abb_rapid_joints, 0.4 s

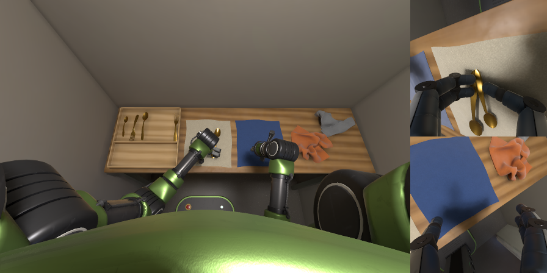R joints 10 -27 130 17 -83 97, 350 -291 140, 16 -42 -89, -40 -85 33, 126, tips 0 -75 146, 12 74 147, -12 74 147. L joints -38 0 86 -17 -88 -65, 393 -40 7, -3 -41 -91, 26 88 -40, 11, tips 0 14 129, 12 -13 130, -12 -13 130. Torso joints 794. Base. Head 0 66. Camera 91 -1 916, 41 0 -91, 0 -100 0
T_ROB_R: MoveAbsJ [9.9,-26.5,129.5,16.9,-82.8,96.7], vmax, fine, tool0;
T_ROB_R: g_MoveTo 126.1;
T_ROB_R: Set_thumb [0.0,-74.9,145.6];
T_ROB_R: Set_index [11.5,73.7,146.7];
T_ROB_R: Set_middle [-11.5,73.7,146.7];
T_ROB_L: MoveAbsJ [-37.7,0.3,85.6,-16.9,-88.5,-64.9], vmax, fine, tool0;
T_ROB_L: g_MoveTo 10.6;
T_ROB_L: Set_thumb [0.0,14.4,128.6];
T_ROB_L: Set_index [11.5,-13.3,130.4];
T_ROB_L: Set_middle [-11.5,-13.2,130.4];
Set_torso [793.8];
Set_base [0.0,0.0,0.0];
Set_head [0.0,65.9];

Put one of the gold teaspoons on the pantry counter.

T_ROB_R: Set_index [11.5,73.6,146.8];
T_ROB_R: Set_middle [-11.5,73.6,146.8];
T_ROB_L: MoveAbsJ [-38.4,0.1,87.7,-18.1,-91.5,-64.3], vmax, fine, tool0;
T_ROB_L: g_MoveTo 16.1;
T_ROB_L: Set_thumb [0.0,17.2,129.6];
T_ROB_L: Set_index [11.5,-15.6,130.4];
T_ROB_L: Set_middle [-11.5,-16.1,130.3];
Set_head [0.1,65.8];
